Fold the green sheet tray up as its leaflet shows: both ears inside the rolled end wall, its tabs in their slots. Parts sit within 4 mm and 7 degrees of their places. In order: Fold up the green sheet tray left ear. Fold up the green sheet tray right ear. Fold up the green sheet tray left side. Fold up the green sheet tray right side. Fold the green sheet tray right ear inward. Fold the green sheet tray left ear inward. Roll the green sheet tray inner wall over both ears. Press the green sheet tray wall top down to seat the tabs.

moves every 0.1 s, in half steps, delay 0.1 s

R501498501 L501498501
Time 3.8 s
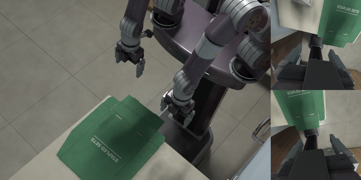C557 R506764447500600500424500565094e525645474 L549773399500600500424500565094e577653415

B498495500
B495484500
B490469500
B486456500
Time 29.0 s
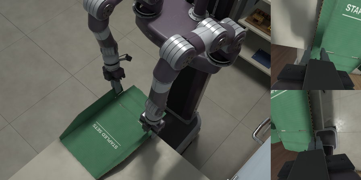C557 R494828461516593466430535562007e478706474 L530825408500600501427500569034e541699416

L489494514
L486494514
L484492516
L483494517
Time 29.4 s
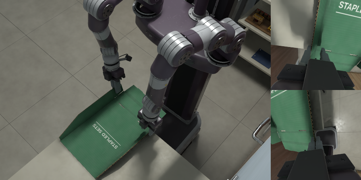C557 R494828461516593466430535562007e478706474 L527824411500600500430500571034e539698420

L483496517
L484498518
L484500518
L486502517500502500500
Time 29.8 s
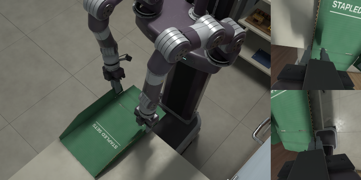C557 R494828461516593466430535562007e478706474 L524823414500600500430500571035e537698423

L487504516
L487506516
L487508516
L490510516
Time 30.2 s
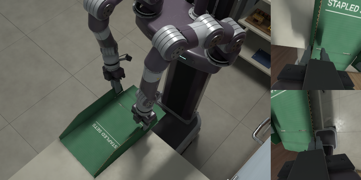C557 R494828462516593467430534562007e478706473 L521824416501600500430501572035e535699425

L490512516
L491512514
L493512513
L494512511
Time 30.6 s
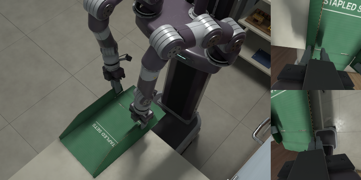C557 R494828462516593467430534562007e478706473 L519826419501600500430501572035e533700427

L494512508
hold
hold
hold
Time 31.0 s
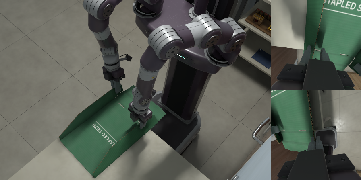C557 R494828462516593467430534562007e478706473 L519826419501600500430501572035e532701427

hold
hold
hold
hold
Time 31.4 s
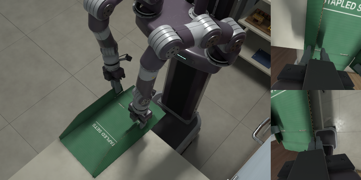C557 R494828462516593467430534562007e478706473 L519826419501600500430501572035e532701427

hold
hold
hold
hold
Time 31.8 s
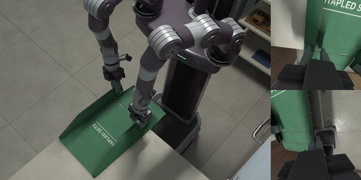C557 R494828462516593467430534562007e478706473 L519827419501600500430501572035e532701427

hold
hold
hold
hold
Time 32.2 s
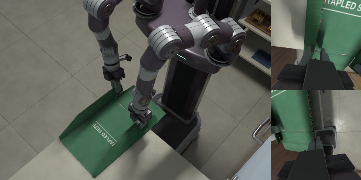C557 R494828462516593467430534562007e478706473 L519827419501600500430501572035e532701427

L503500500
L506496497
L510492493
L513488490
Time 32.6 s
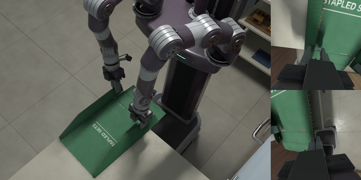C557 R494828462516593467430534562007e478706473 L519826419501600500430501572034e533701427

L516488487
L518490487
L518494484
L518496484
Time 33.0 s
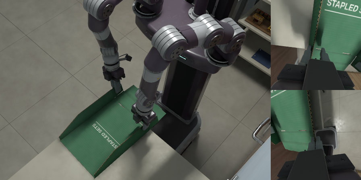C557 R494828461516593467430534562007e478706473 L523824415500600500431500572034e536698424

L520500483
L521502482
L520502483
L517502486
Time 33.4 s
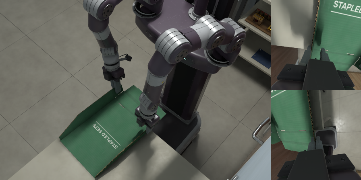C557 R494828461516593467430535562007e478706473 L526824411500600500430500572034e538698420

L511500492
hold
hold
hold
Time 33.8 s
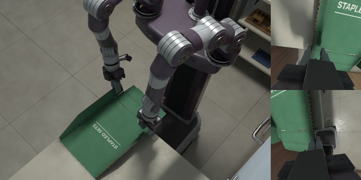C557 R494828461516593466430535562007e478706473 L527824410500600500430500572034e539698419

L506500497
L510502493
L511504489
L511504489
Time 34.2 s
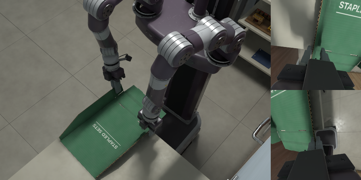C557 R494828461516593466430535562007e478706473 L528824409500600500430500572034e540699419

L513504490
L511504494
hold
hold
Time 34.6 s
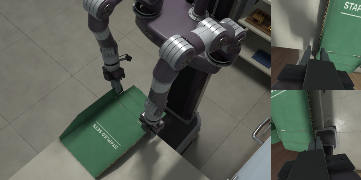C557 R494828461516593466430535562007e478706474 L530826407500600500430500572034e541700416

L501498499
hold
L500498503
L487492516
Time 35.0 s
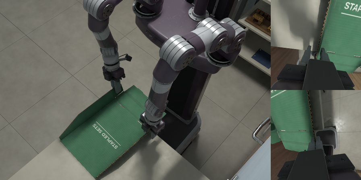C557 R494828461516593466430535562007e478706474 L530826407500600500430500572034e541700416

L474486525
L474486525
L482492521
L484496518
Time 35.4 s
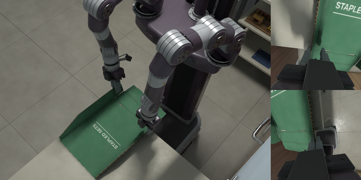C557 R494828461516593466430535562007e478706474 L526823412501600500430500572034e538698421

L484498516
L484500516
L486502517
L486504517
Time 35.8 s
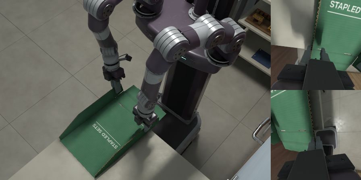C557 R494828461516593467430535562007e478706474 L523823414501600500430500572034e537698423

L486506514
L487510516
L489512514
L490514513
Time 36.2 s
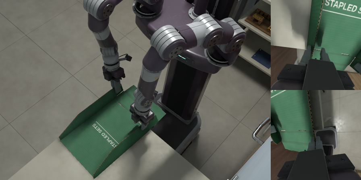C557 R494828461516593467430535562007e478706473 L520825417501600500430501572034e534700426

L491516511
L493516510
L493516510
L493518510
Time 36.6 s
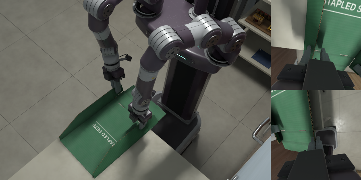C557 R494828461516593467430534562007e478706473 L518827419501600500430501572035e533702427

L493522510
hold
hold
hold
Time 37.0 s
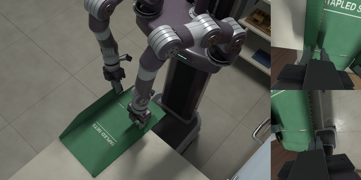C557 R494829462516593467430534562007e478707473 L518827419502600499430502572036e532703428

hold
hold
hold
hold
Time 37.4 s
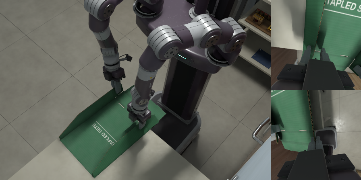C557 R494829462516593467430534562007e478707473 L518828419502600499430502572035e532703428

hold
hold
hold
hold
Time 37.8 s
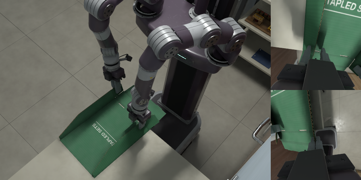C557 R494829462516593467430534562007e478707473 L518828419502600499430502572035e532703428

hold
hold
hold
hold
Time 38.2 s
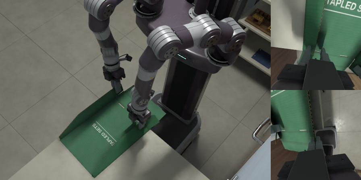C557 R494829462516593467430534562007e478706473 L518828419502600499430502572035e532703428

hold
hold
hold
hold
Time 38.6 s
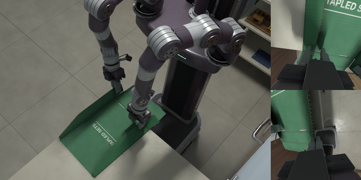C557 R494828462516593467430534562007e478706473 L518828419501600499430502572035e532703428

hold
hold
hold
hold
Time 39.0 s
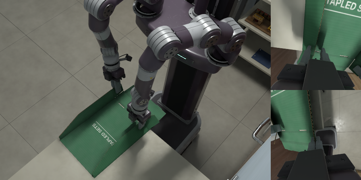C557 R494828462516593467430534562007e478706473 L518828420501600499430502572035e531703428

hold
hold
hold
hold
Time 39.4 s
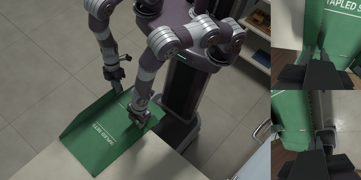C557 R494828462516593467430534562007e478706473 L518828420501600499430501572035e531703428

hold
hold
hold
hold
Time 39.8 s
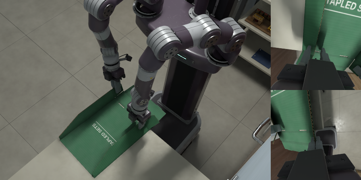C557 R494828462516593467430534562007e478706473 L517828420501600499430501572035e531703428

hold
hold
hold
hold
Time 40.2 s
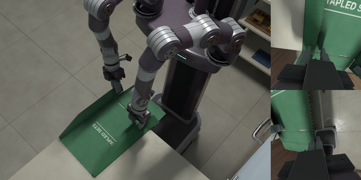C557 R494828462516593467430534562007e478706473 L517828420501600499430501572035e531703428

hold
hold
hold
hold
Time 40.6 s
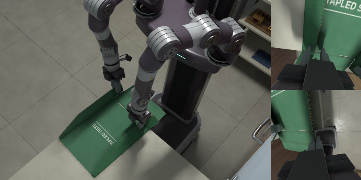C557 R494828462516593467430534562007e478706473 L517828420501600499430501572035e531703428

hold
hold
hold
hold
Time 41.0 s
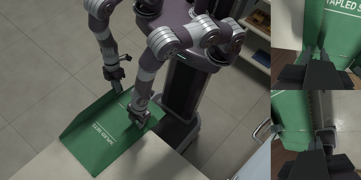C557 R494828462516593467430534562007e478706473 L517829420501600500430501572035e531703428

hold
hold
hold
hold
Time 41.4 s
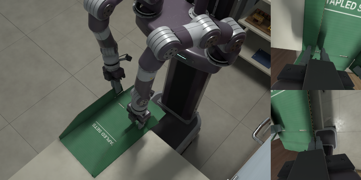C557 R494828462516593467430534562007e478706473 L517829420501600500430501572035e531704428

hold
hold
hold
hold
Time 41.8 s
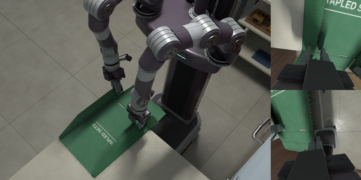C557 R494828462516593467430534562007e478706473 L517829420501600500430501572035e531704428

hold
hold
hold
hold
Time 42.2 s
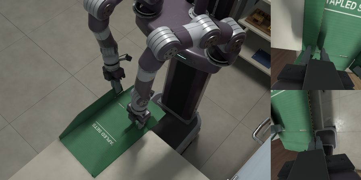C557 R494828462516593467430534562007e478706473 L517829420501600500430501572035e531704428

hold
hold
hold
hold
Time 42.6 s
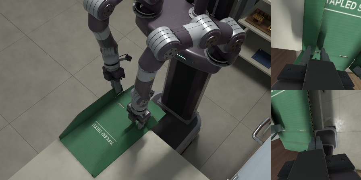C557 R494828462516593467430534562007e478706473 L517829420501600500430501572035e531704428

hold
hold
hold
hold
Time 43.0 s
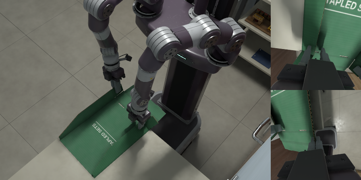C557 R494828462516593467430534562007e478706473 L517829420501600500430501572034e531704428

hold
hold
hold
hold
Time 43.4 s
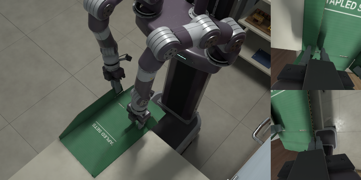C557 R494828462516593467430534562007e478706473 L517829420501600500430501572034e531704428

hold
hold
hold
hold
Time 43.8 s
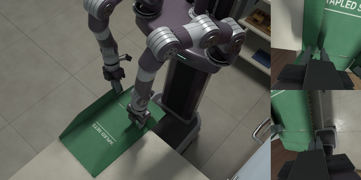C557 R494828462516593467430534562007e478706473 L517829420501600500430501572034e531704428

hold
hold
hold
hold
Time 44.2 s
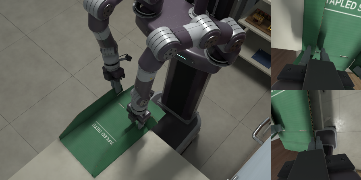C557 R494828462516593467430534562007e478706473 L517829420501600500430501572034e531704428

L504498499
L507492496
L510486493
L514484492
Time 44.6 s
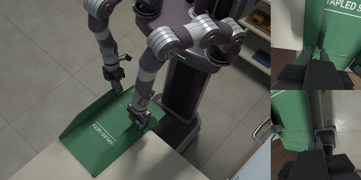C557 R494828462516593467430534562007e478706473 L518828419501600500430501572034e532703427

L516484487
L518486484
L520488483
L520490483
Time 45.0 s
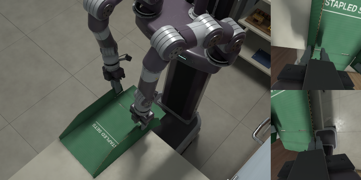C557 R494828461516593467430535562007e478706473 L521824416500600500430500572034e535699425

L520494483
L521496482
L523500480
L523502477
